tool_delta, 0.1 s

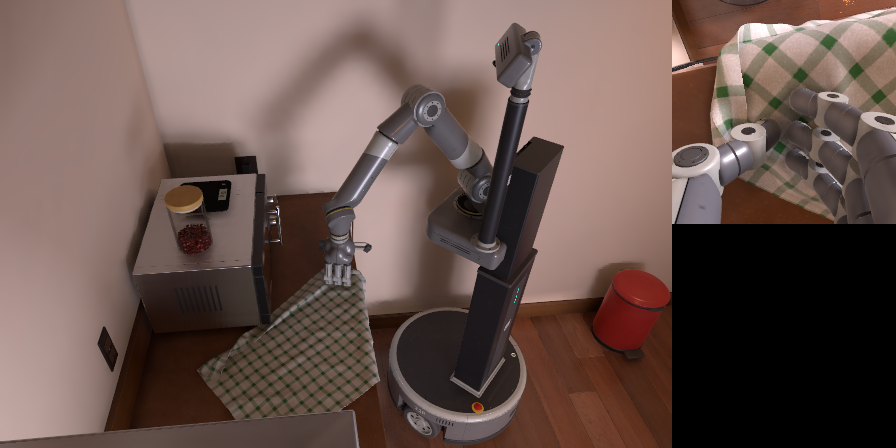R -4 1224 1202, 0 100 2, -16 2 -99, 4, tips 0 -15 176, 30 13 178, 0 12 178, -30 12 178. Camera 2166, -1 64 77, 100 1 0

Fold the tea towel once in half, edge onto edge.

R500500502500500500501t500500500i500499499m500500500r500500500
